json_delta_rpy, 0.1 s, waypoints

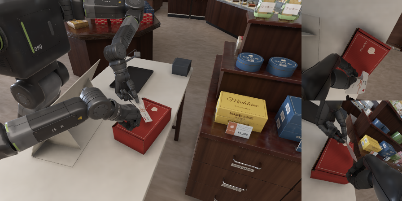R 447 -112 951, 1 5 -100, 52 86 5, 0, tips 15 44 123, 24 49 125, 5 48 124, -10 43 56, -22 42 51. L 428 25 966, 71 -53 -45, 37 -26 89, 0, tips 16 -42 124, 25 -48 125, 8 -47 125, -11 -43 56, -22 -42 51. Base. Camera 667 -560 1470, -22 75 -62, 96 29 1

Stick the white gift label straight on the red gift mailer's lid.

{"right": {"position": {"x": 0.2, "y": -0.6, "z": -0.2}, "thumb": {"thumb_x": 2.4, "thumb_y": 18.0, "thumb_z": -7.9}, "index": {"index_x": -2.8, "index_y": -9.5, "index_z": -4.0}, "middle": {"middle_x": 0.7, "middle_y": -7.9, "middle_z": -3.7}, "ring": {"ring_x": -0.1, "ring_y": 0.3, "ring_z": -0.1}, "little": {"little_x": 0.5, "little_y": -0.4, "little_z": 0.5}}, "left": {"position": {"x": 0.1, "y": 5.7, "z": -2.1}, "rotation": {"roll": 10.8, "pitch": -3.8, "yaw": -1.0}, "thumb": {"thumb_x": 1.0, "thumb_y": -18.3, "thumb_z": -8.0}, "index": {"index_x": -4.5, "index_y": 10.5, "index_z": -4.8}, "middle": {"middle_x": -3.1, "middle_y": 8.5, "middle_z": -4.8}, "ring": {"ring_x": -0.2, "ring_y": -0.3, "ring_z": -0.1}, "little": {"little_x": 0.4, "little_y": 0.0, "little_z": 0.0}}, "base": {"forward": 0.0, "left": -0.1, "turn_left": 0.0}}
